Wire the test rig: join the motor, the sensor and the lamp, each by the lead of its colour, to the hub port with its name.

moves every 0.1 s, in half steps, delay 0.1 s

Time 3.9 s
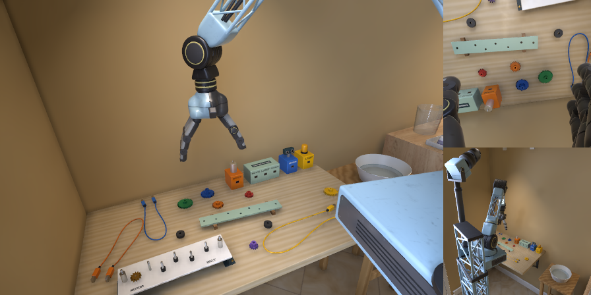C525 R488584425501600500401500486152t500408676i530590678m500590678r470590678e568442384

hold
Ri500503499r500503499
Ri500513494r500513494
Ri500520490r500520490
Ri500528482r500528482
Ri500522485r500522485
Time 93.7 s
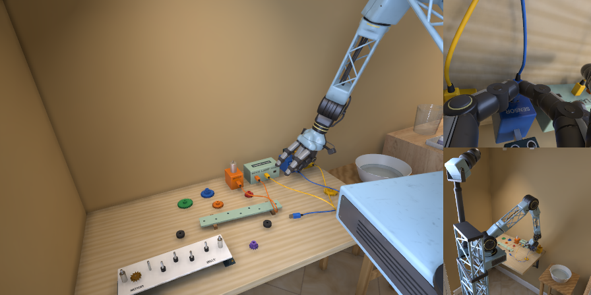C525 R573641482462593503418468452000t500491672i530594676m500510677r470594676e620474432

R483502522504500503500
R485504520506496503500
R485506520506492503500
hold
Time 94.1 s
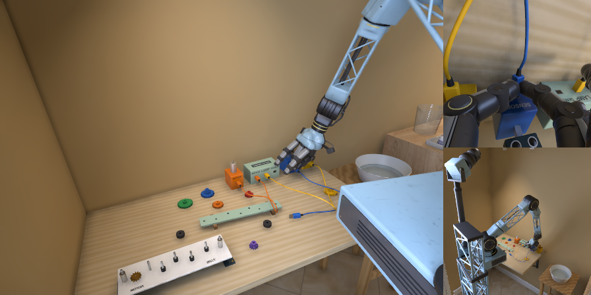C525 R572641484461592504419468450000t500492672i530594676m500511677r470594676e620474433

hold
hold
hold
hold
R489504506
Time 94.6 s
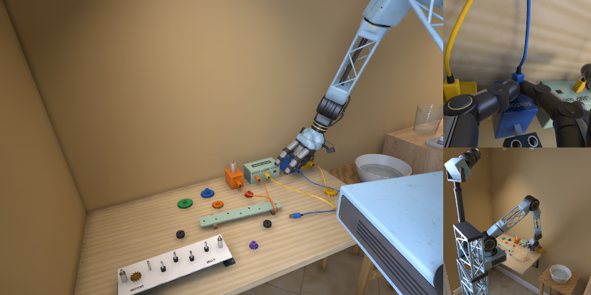C525 R572641485461592504421468448000t500492671i530594676m500511677r470594676e621475433

R493504503
R498506500
R502504498
R500504498
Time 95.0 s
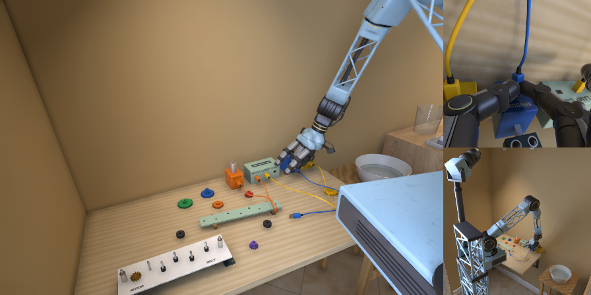C525 R572641485460592504421468448000t500492671i530594676m500511678r470594676e622475433

R500502498
hold
R502502500t500512494m500469481
Rt500507497i500498501m500477487r500497501
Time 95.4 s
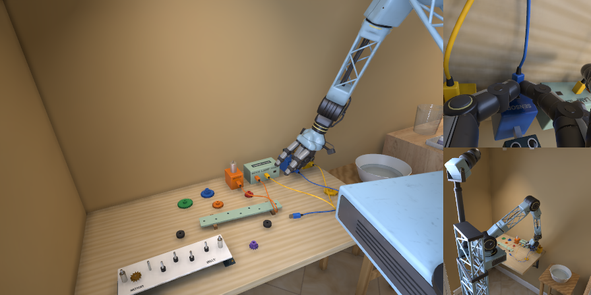C525 R572642484460592504421468448000t500492671i530594676m500511678r470594676e623475433

R500500500t500502500i500497502m500485492r500496502
Ri500498501r500498501
R500498498i500501500m500486493r500501500
R506500489r500502499
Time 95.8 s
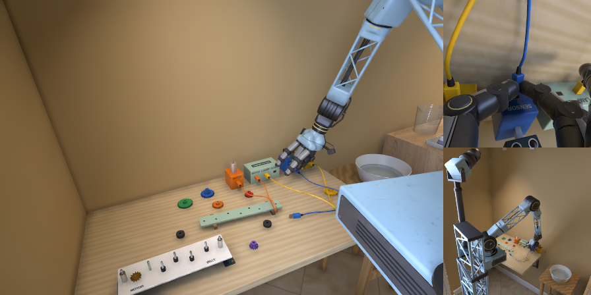C525 R572642484460592504421468448000t500491672i530592678m500511678r470592678e623476433

R509502479500500498500
R514506474497498492500
R514508474494496487500
R514512474491496480500t500505498i500501499m500484492r500501499
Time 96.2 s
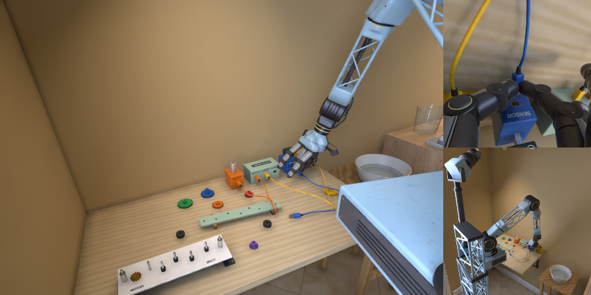C525 R575642480463593503420470448000t500490673i530594677m500511678r470593677e623474432

R516516474489496478500t500508497m500480490
R513514480492496483500t500510495m500477487
R510512483495498489500t500512494m500473485r500501500
Rt500511495m500475486
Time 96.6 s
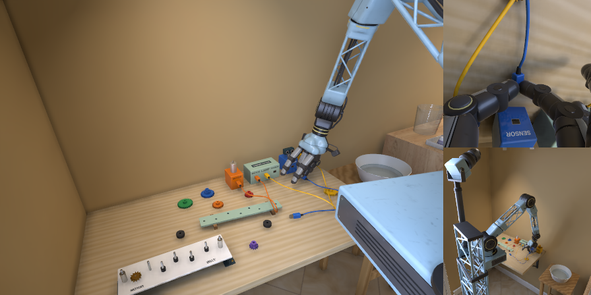C525 R578645476474597497419476447000t500491672i530594676m500511678r470594676e609473432

Rt500504498i500497501m500483491r500497502
R498500500t500502499i500498501m500486493r500498501
Ri500499500
Ri500501500r500501500
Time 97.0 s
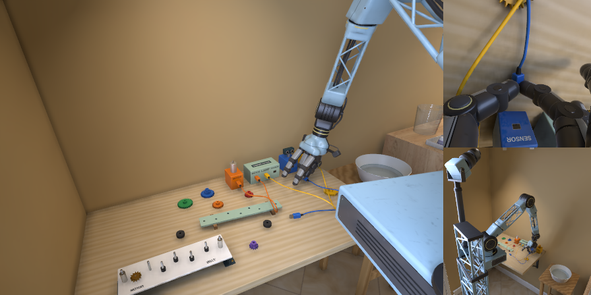C525 R578646475475597496418477447000t500491672i530593677m500511678r470593677e607473432

Rt500502500i500501500m500493497r500501500
Rt500501500i500500501m500501500r500499500
Rt500500499i500499500r500499500
Rt500499500m500501500
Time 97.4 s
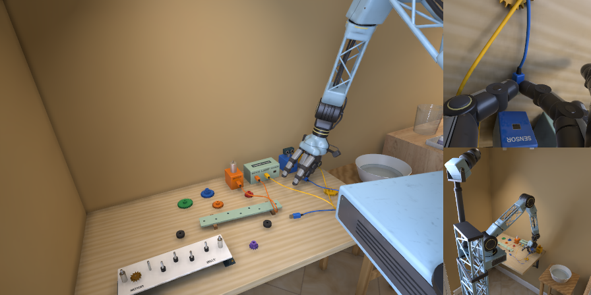C525 R578646475475597496418477447000t500490672i530594677m500513678r470593677e607473432

Rm500501500
Rt500498500
Rt500494501i500502499m500506500r500502499
Rt500489502i500517492m500508500r500515492
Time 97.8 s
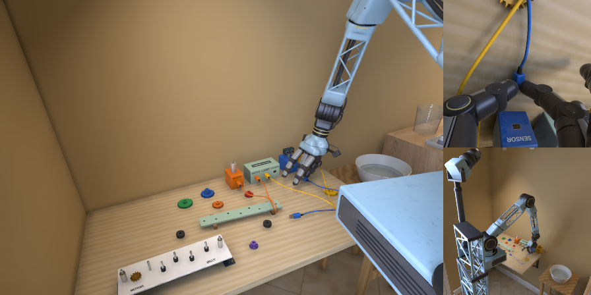C525 R578646475475597496418477447001t500489672i530593677m500514678r470593677e607473432

Rt500489503i500521489r500517491
Rt500491502i500519488m500505500r500522487
Rt500495502i500515489r500518488
Rt500497501i500512491r500514490
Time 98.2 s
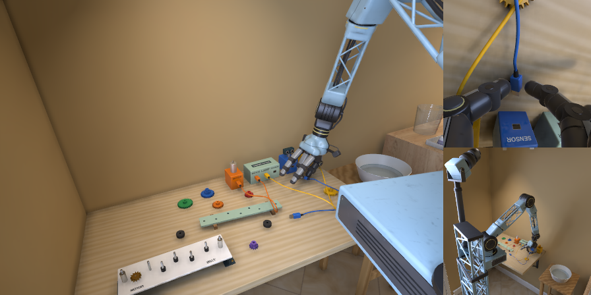C525 R578646475475597496418477447020t500478675i530613666m500521678r470613666e607473432

Rr500509493
Ri500505496
hold
hold
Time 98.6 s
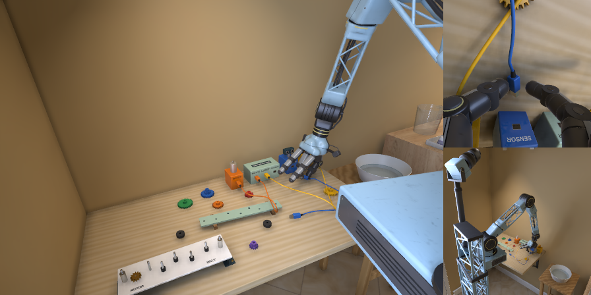C525 R578646475475597496418477447022t500477675i530624658m500522678r470624657e607473432

hold
hold
R502480500
R502462502501498496500
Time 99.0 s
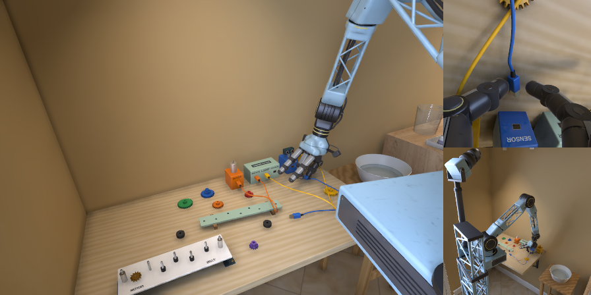C525 R578646475475597496418477447022t500476675i530624657m500522678r470625657e607473432

R502456500504492484500
R498468498508486473500e413466461
R494476497509484467500e398472461
R498480498509484465500e395482461
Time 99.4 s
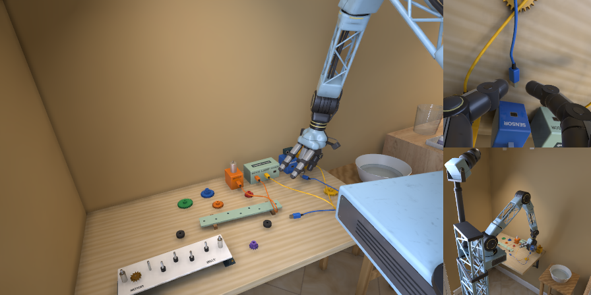C525 R579638475487599499420489442023t500476675i530625657m500522678r470625657e598466426

R498484498509484469500e400488463
R496492497
R498496500503496490500
R504500501
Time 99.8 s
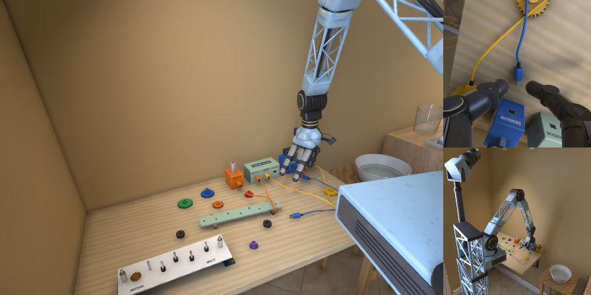C525 R579636475503600503424504435023t500476675i530625657m500522678r470625657e582463419

R500502500500500498500
hold
R494512489503502494500t500503500m500496500
R484526473510502489500t500504500m500495500
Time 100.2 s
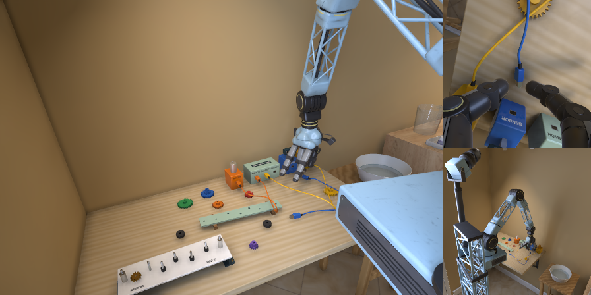C525 R579636475504600503424505435023t500476675i530625657m500522678r470625657e580464419

R475536466512502486500
R480536471510502487500t500501500m500498499
R492530485507502491500t500506498i500498502m500490496r500498502
R503526496t500501500i500500499m500499500r500500499
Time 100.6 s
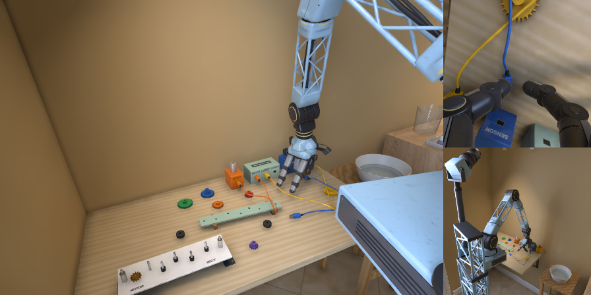C525 R576642469512599510424516437014t500480675i530625657m500517677r470624657e566467416

R509518507t500502499i500499500m500496499r500499500
R515512510t500497501i500501499m500505502r500501499
R516508512t500499500m500500501
R516506512t500503500i500502498m500493498r500502498
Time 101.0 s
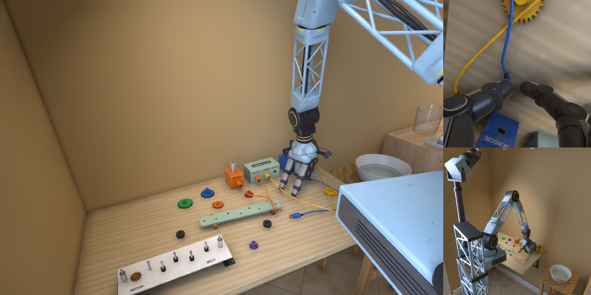C525 R578645471513598511424518437008t500483674i530620661m500515677r470620661e563471417

R518510515498500502500t500507498i500497502m500484493r500497502
R518514513495500503500i500493506m500486494r500493506
R517516510491500509500t500495503i500503497m500508503r500503497
R513516508486500516500t500493504i500507494r500507494e587506543
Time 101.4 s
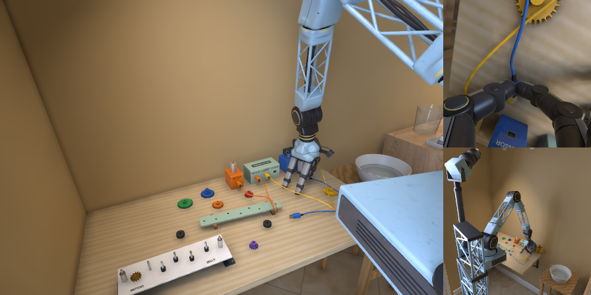C525 R581646473513599510424516437000t500487672i530614666m500506674r470614666e567471420

R515514510483500520500t500491505m500511504
R513516510483500522500t500490506i500506495m500505502r500506495
R507512505485500518500t500493504
R504506503
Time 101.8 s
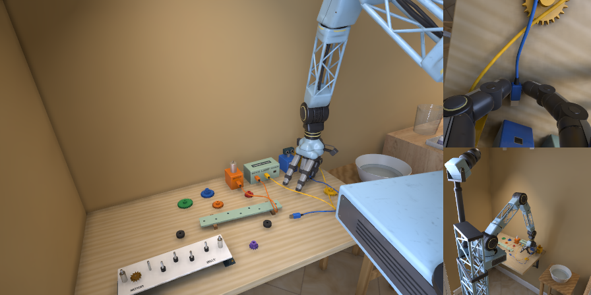C525 R583648475501600500423501436014t500480676i530623658m500517678r470623658e583472427

Ri500501499m500499500
hold
hold
Rt500502501
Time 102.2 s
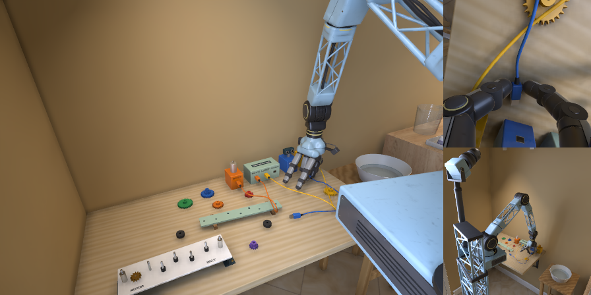C525 R583647475499600498423498436014t500481676i530625657m500518679r470625657e589473429

Rt500507498i500498501m500489496r500499501
Rt500516493i500495504m500475489r500496503
Rt500524488i500493506m500463480r500492506
Rt500525487i500492506m500463479r500492506
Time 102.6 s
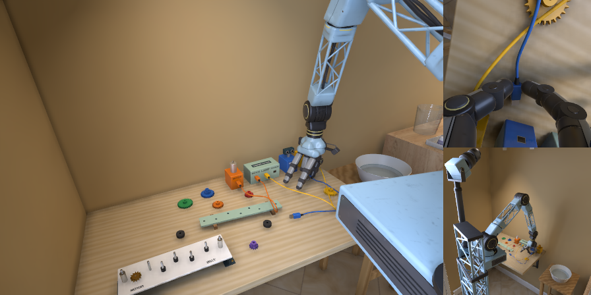C525 R583648475499600498423498437009t500483676i530622659m500515678r470622660e589473429

Ri500492506r500492506
R496502497497500504500i500492506r500492506
R492488499497504506500i500492505r500492505
R485474504495510509500t500524489i500492505r500492505
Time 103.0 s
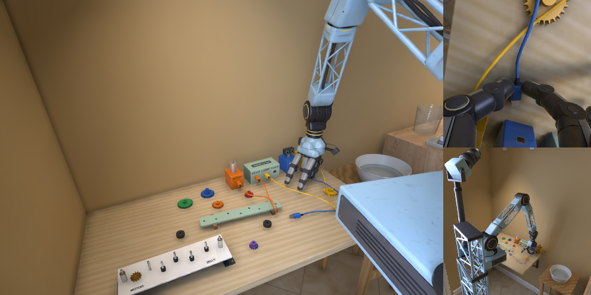C525 R583648475498600497423497437008t500484675i530612667m500515678r470612667e590473429

R477470509492516513500i500492505r500492505
R472476512490518517500i500492505r500492505
R468486514487520518500i500492505r500492505
R470490512488520516500i500492504r500493504
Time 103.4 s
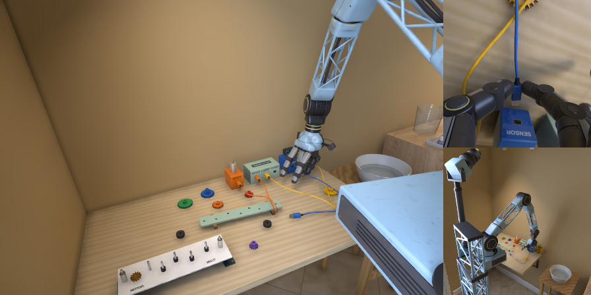C525 R578643477489599493417487446008t500484675i530603673m500515678r470602673e596471429

R480494509492514511500
hold
Ri500497501r500499500
R500500500
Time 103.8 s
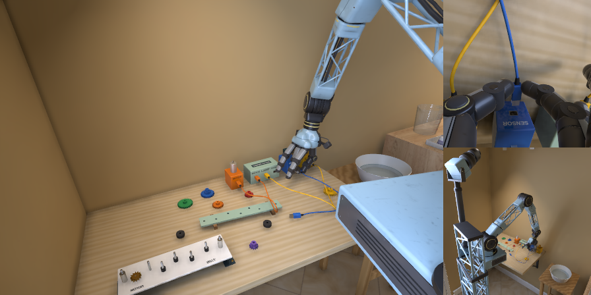C525 R574641478482598489414479453008t500484675i530596676m500515678r470597676e600472431

hold
R497500506502498500500r500498501
R494498515504496501500
R491498519504494499500
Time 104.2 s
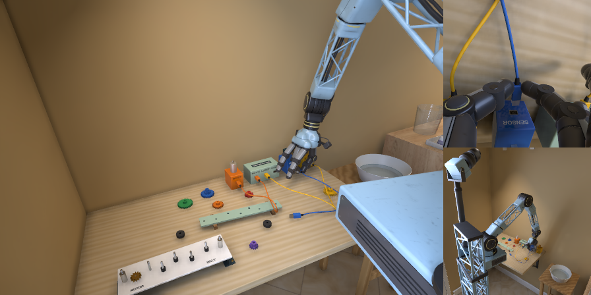C525 R574641479482598490414479453008t500484675i530594676m500515678r470596676e601472431

R494500515
R497500510
R499500506
R499500504
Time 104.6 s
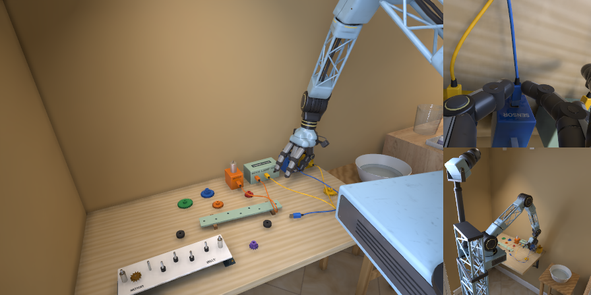C525 R573641482483598491415481450008t500484675i530594676m500515678r470595677e600473431

R502500502
R504500503
R504500503
R499500504
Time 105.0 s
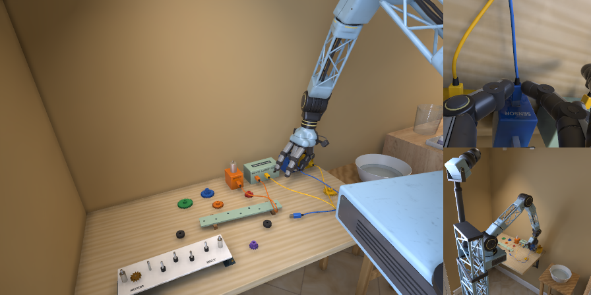C525 R573641482483598491415481450008t500484675i530594676m500515678r470595677e600473431

R497500506
R495500505
hold
hold
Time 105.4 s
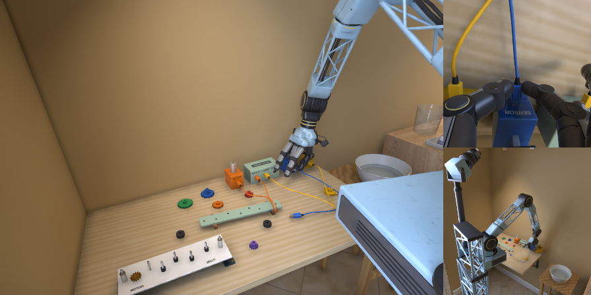C525 R573641483483598491415480450008t500484675i530594676m500515678r470595677e599474432

hold
R492502501504500503500
R486502502507500505500
R485500506507502505500
R484500512507502505500
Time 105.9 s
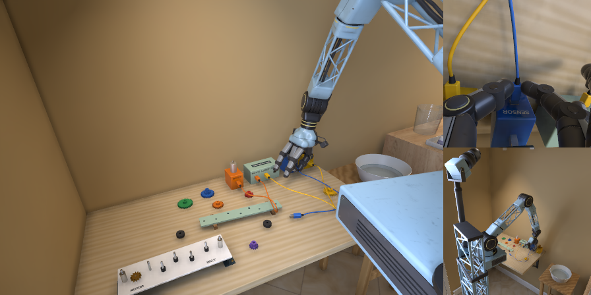C525 R572642483481598494416480450008t500483675i530594676m500515678r470595677e601473432

R484500514507500505500
R486500516511498506500
R488502514519496511500
R491504509522496515500
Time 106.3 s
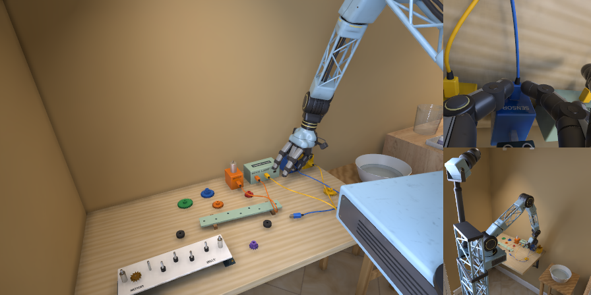C525 R571642484478598499416481450008t500483675i530594676m500515678r470595677e604473432

R493502509518496513500
R490500511
hold
hold
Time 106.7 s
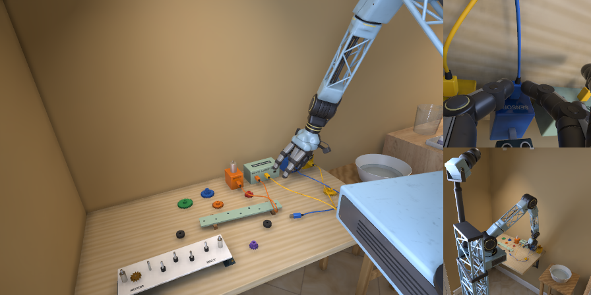C525 R571642484472596507418480447009t500483676i530594676m500515678r470594677e615473432

hold
R495500503
R501500496
R501502496
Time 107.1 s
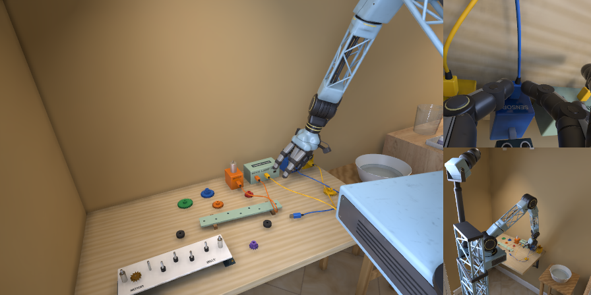C525 R571642484472596508418480447009t500483676i530594676m500515678r470594677e615473432

R499502496
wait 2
Rt500513495m500480492
Rt500499500m500499500
Rm500501500
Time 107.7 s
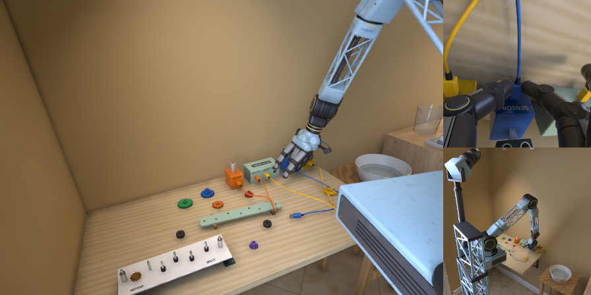C525 R571642484472596508418480447009t500483676i530594676m500515678r470594677e616473432

hold
Rt500500499m500500499
Rm500500499
Rt500495500i500502499m500504500r500502499
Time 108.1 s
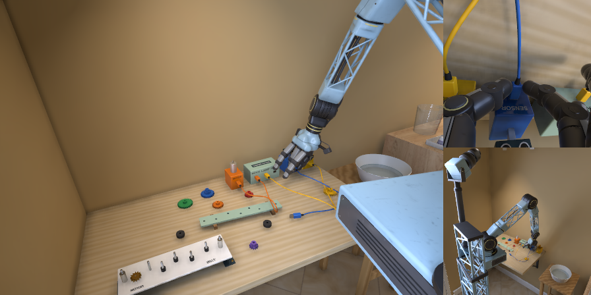C525 R571642484472596508418480446013t500481676i530594676m500518678r470594677e617473432

Rt500494500i500515492m500506500r500516491
Rt500494500i500517491m500505500r500521488
Rt500497500i500517490m500502500r500520487
R502496498i500515490r500515489e492494497
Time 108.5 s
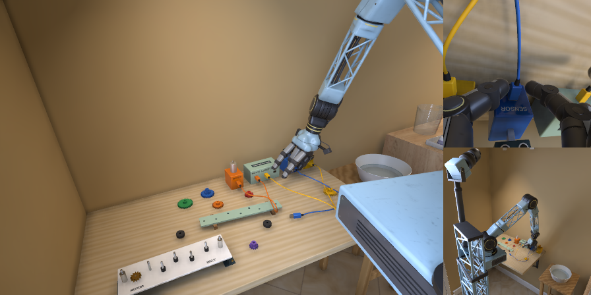C525 R571642484472596508418480446023t500476676i530605671m500522678r470607670e617473432

R503490496t500501500i500513490r500510492e493488491
R504474488i500510492r500507494
R507454479i500506495r500504496
R503440462501490496500
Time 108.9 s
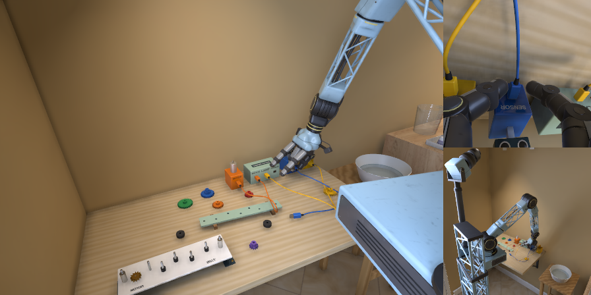C525 R571640483472596508418480446024t500475676i530621660m500523678r470622659e616471430

R494438441501470490500r500502499
R477450418502450486500
R465470394503436482500
R459488381503434480500
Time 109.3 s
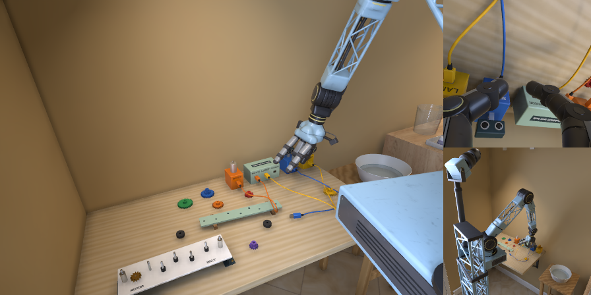C525 R570629472475597505428485432023t500476676i530624657m500522678r470625656e612459420

R457498379505436480500
R456500383507438481500
R460500387509440483500
R461500391508444485500e415476447
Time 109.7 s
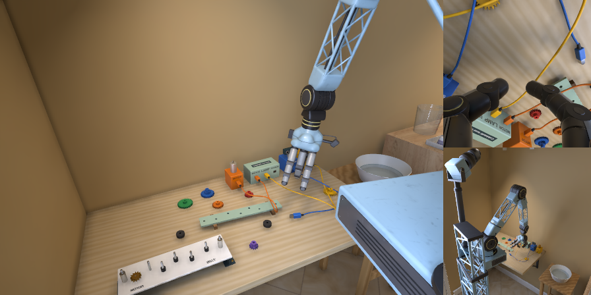C525 R563627448487599500464495407023t500476676i530624657m500522678r470625657e598452411

R467506406508452487500e427484457
R474510428507462491500
R480516443505468493500
R482516445505470493500
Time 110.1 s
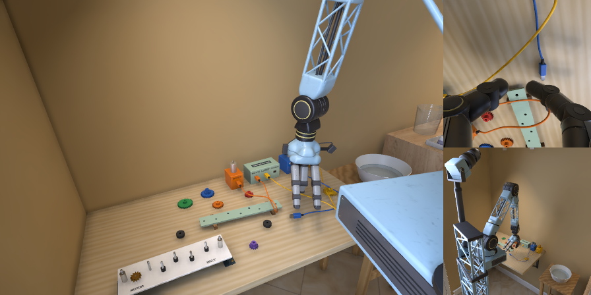C525 R557628430494600504497503400023t500476676i530624657m500522678r470625657e583448402

R483522451507470493500
R486530458507472495500
R488532468507476495500
R495520481505486497500
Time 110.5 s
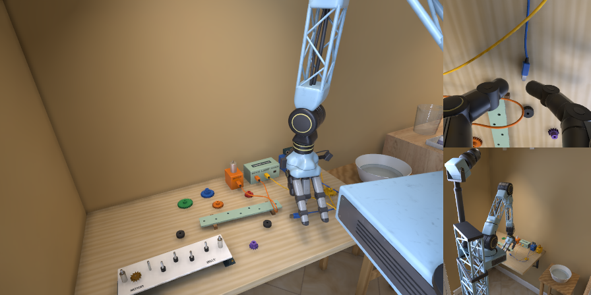C525 R553633420497600507518507402023t500476676i530624657m500522678r470625657e568450396

R497506492502494498500
hold
hold
R500504498
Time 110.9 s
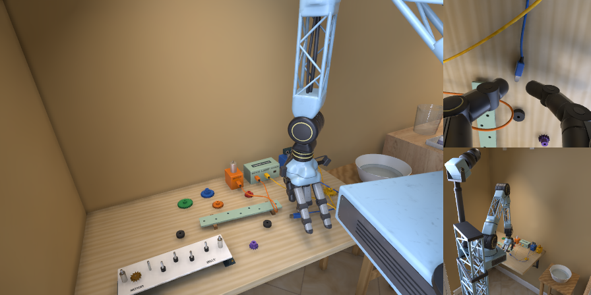C525 R553635418498600509525509403023t500476676i530624657m500522678r470625657e561452394

R508516489506500501500t500503500m500497500
R519528481512500504500t500504500m500496500
R524534475514500504500t500504500m500496500
R523536481514502504500t500501500m500499500
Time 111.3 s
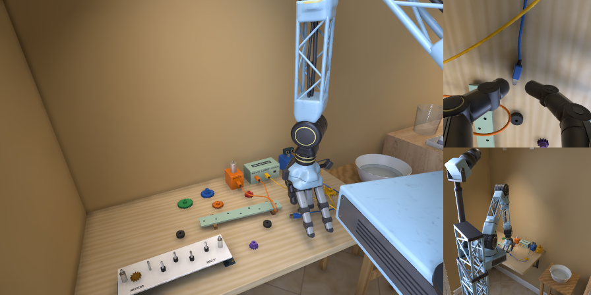C525 R554638416497599512524512404020t500478676i530624657m500520678r470625657e555454392

R516532490510502501500t500507498i500497503m500489496r500498502
R507526495t500501500i500500499m500499500r500500499
R501518504t500504499i500499501m500494498r500499500
R502514512t500498501i500501499m500504502r500501499
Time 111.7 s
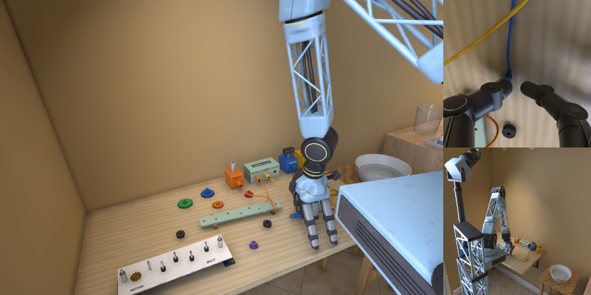C525 R557644413496598518523519405008t500482675i530624658m500514676r470624658e542462390

R500510516t500500501m500499500r500503497
R499510520t500504499i500499500m500491497r500501499
R499512522496500499500t500507498i500495504m500484493r500496503
R499516522494500497500t500493504i500504496m500503502r500505496
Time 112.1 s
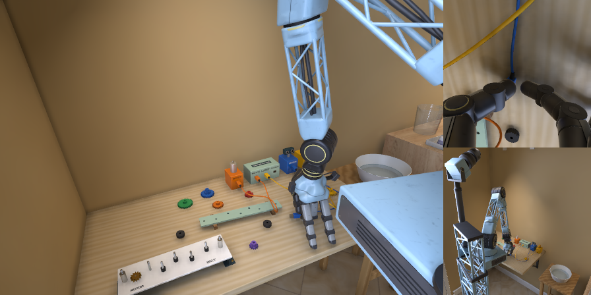C525 R557645416495598519523520405002t500487673i530622660m500513676r470621661e542463392

R501518518488500496500t500489505i500509492r500505496
R500520512481500493500t500487506i500510491m500507503r500506495
R501512510477500495500t500491504i500505496m500504501r500505496
R501512510477500495500i500503498m500503501
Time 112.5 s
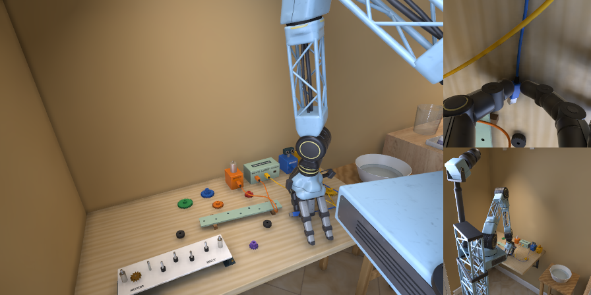C525 R557647419497599513524513404010t500482675i530623659m500515678r470622660e549463399

R498508512479500495500
R500508512482500495500t500499501i500500499r500502498
R501508508488500498500t500499502
Rt500498502i500502498
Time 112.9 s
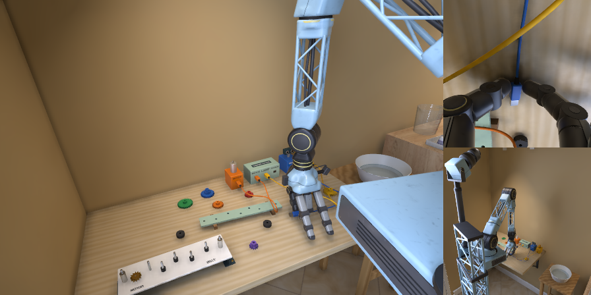C525 R557647421501600500524499403014t500480676i530624658m500518678r470623659e564463410

hold
R502510498m500499500r500503497
Rt500502500i500503497m500494498r500502498
Rt500513495i500499501m500479491r500499501
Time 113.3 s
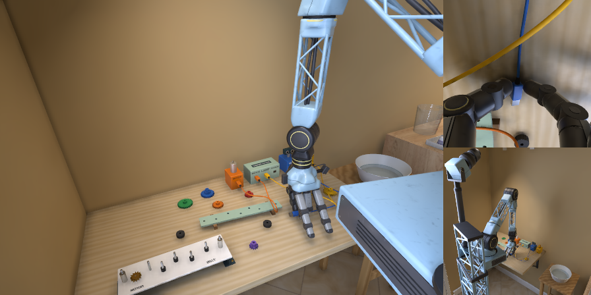C525 R557647421501600498524498403014t500482676i530623659m500519679r470623659e567463412

Rt500522490i500495504m500466483r500496504
Rt500526487i500492506m500463479r500492506
Rt500525488i500491507m500464480r500491507
Ri500492506r500492506
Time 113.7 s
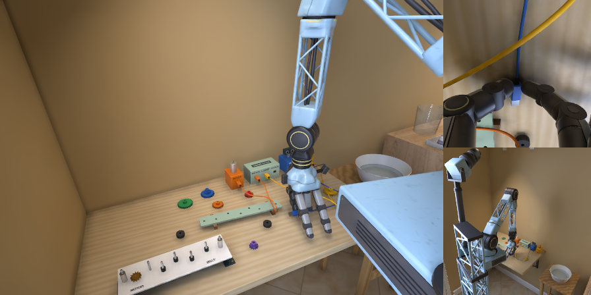C525 R557648422501600498524498403009t500483675i530618663m500515677r470618663e567463412

R503506494i500492505r500492505
R508492487494504499500i500493505r500493505
R513474478492508499500i500493504r500494504
R529458466488524498500i500494504r500494504
